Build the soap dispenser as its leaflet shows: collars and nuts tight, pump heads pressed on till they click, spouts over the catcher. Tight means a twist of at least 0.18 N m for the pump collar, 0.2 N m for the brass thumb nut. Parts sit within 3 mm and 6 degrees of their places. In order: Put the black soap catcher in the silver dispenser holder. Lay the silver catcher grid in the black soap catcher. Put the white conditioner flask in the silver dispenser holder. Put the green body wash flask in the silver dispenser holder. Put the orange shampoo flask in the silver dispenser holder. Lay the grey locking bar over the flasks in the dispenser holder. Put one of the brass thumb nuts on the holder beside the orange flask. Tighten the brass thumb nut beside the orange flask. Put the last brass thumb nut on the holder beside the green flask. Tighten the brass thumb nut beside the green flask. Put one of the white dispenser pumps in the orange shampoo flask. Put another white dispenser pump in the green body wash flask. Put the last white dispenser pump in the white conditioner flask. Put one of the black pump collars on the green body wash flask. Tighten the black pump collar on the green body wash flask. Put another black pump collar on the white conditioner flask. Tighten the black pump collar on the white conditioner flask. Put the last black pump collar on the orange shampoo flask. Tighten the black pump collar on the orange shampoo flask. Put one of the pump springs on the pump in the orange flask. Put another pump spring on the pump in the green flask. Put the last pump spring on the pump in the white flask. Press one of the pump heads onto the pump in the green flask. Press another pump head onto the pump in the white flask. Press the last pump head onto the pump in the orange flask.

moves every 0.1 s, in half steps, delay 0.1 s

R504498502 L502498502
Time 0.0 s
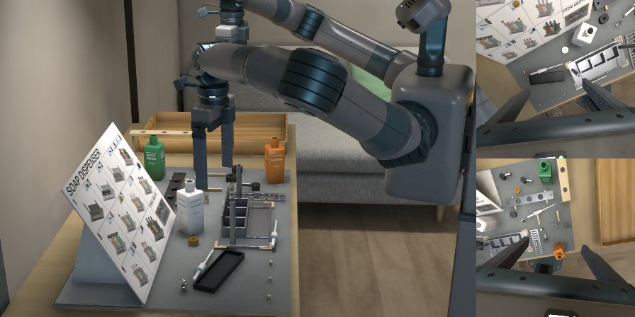C522 R491631723500600500538500593128e549596776 L482651603500600500537500593128e529577531

B500501505
B499505519
L504498498 B498510536
B497515551
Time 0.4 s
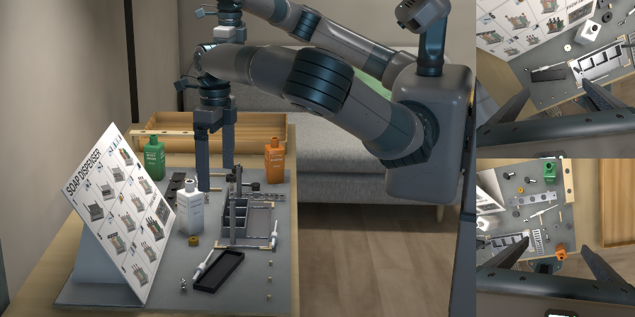C522 R488632718500600499534501594128e546596774 L484651597500600500534500594128e531577528

B496517561
B495518566
B495518565
B496516557
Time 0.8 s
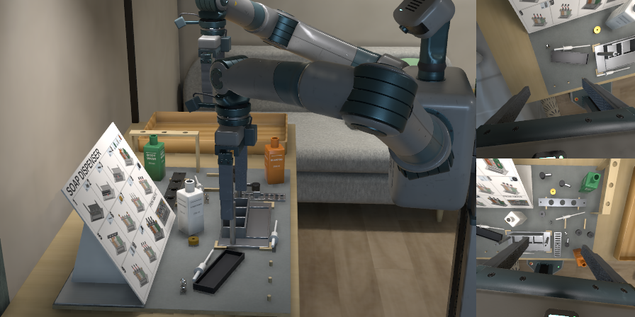C522 R478631684500600500517500599128e526596752 L496651564500600500517500599128e553577507

B497512544
R500500506 B499507527
hold
hold
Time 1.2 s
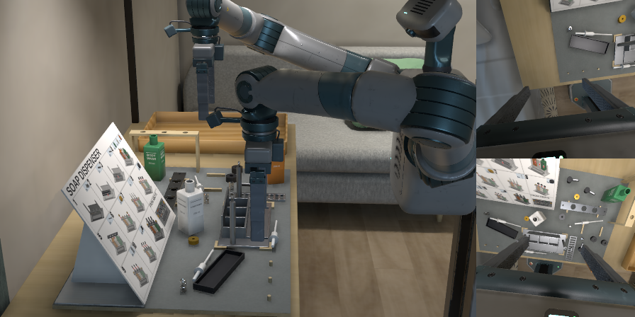C522 R475631663500600501506499600128e513596733 L506651546500600501506499600128e572577494

hold
hold
hold
L502498499
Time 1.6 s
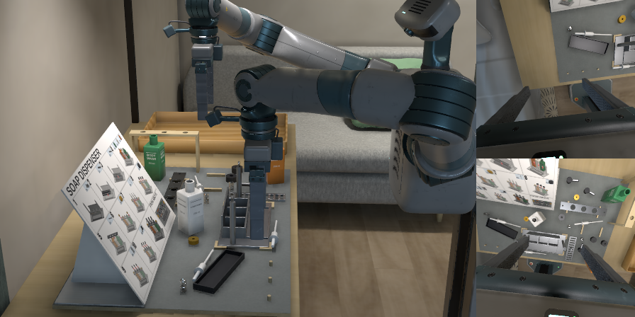C522 R475631664500600500506500600128e513596733 L506651547500600500506500600128e572577494

hold
hold
hold
hold
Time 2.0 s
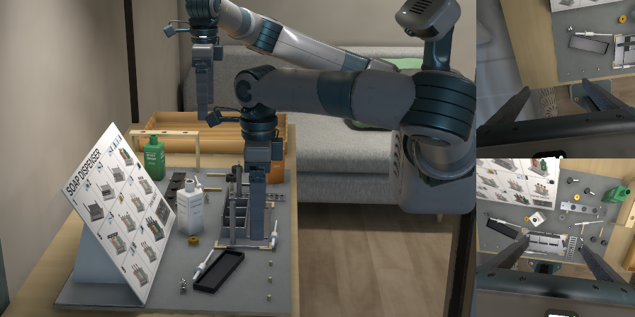C522 R475631664500600500506500600128e513596733 L505651547500600500506500600128e572577494

hold
hold
R503492503e499494498 L501490502e495492503
R503476503e499480498 L503476503e495476503
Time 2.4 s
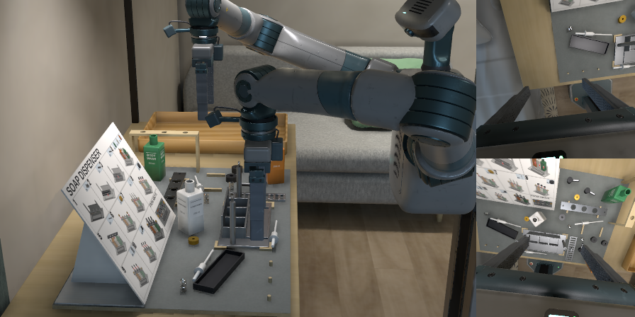C522 R475631664500600500506500600128e513596733 L505651547500600500506500600128e572577494

R503456503e499462498 L503456503e495458503
R503440503e499448496 L503440503e497444503
R504432501e500442494 L504432501e497440503
R502434501e500442494 L502434501e497440503
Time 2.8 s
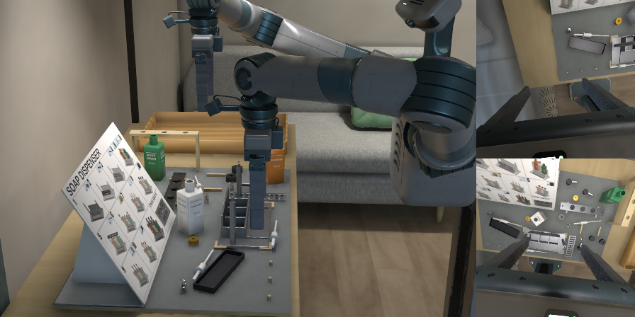C522 R475624664500600500506500600128e513591733 L505644547500600500506500600128e572572494

R502440501e499444496 L501438502e495442503
R501448502e498450499 L501446502e493444502
R503462503e498460501 L501460502e491454501
hold
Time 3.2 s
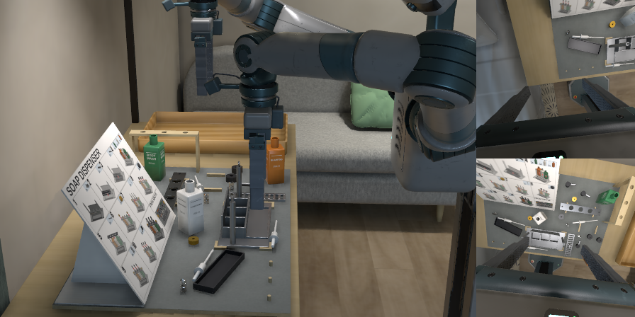C522 R475615664500600500506500600128e513581732 L505634547500600500506500600128e572562494

hold
hold
hold
hold
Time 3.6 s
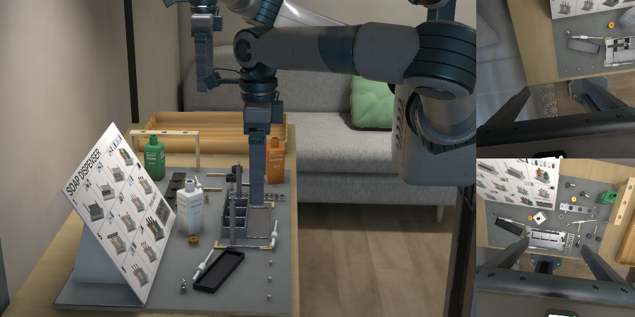C522 R475613664500600500506500600128e513578733 L505633547500600500506500600128e572559494

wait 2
L504498501
L504498499500498500500
L506496495
L507494492501496502500
L507494485503494503500e513506491
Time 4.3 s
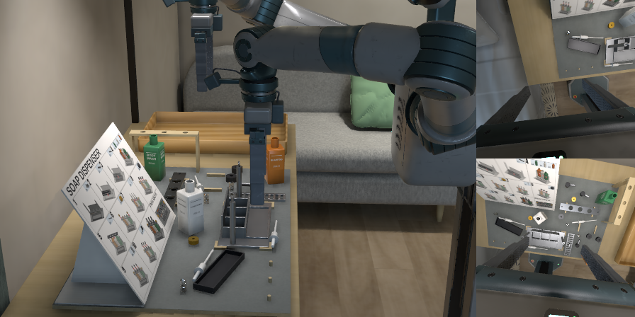C522 R475613664500600500506500600128e513578733 L506633546500600500505500600128e573559493

L507494483503492503500e518506489
L510494480504492501500e520508489
L511494478503490503500e522512488
L511496476505490504500e526516485
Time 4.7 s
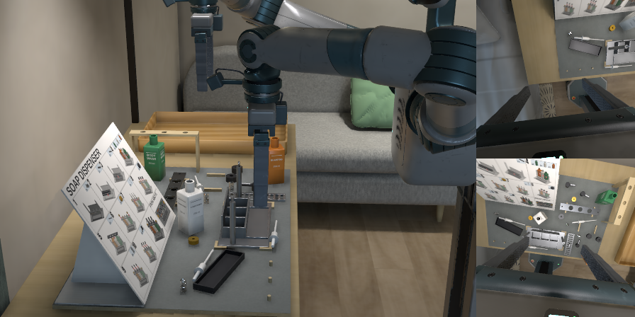C522 R475613664500600500506500600128e513578733 L507632543499600503501497600128e577561491

L513496472505488504500e529518482
L515496471508488502500e531522480
L515498471508488502500e531526480
L515498471508486502500e532530478
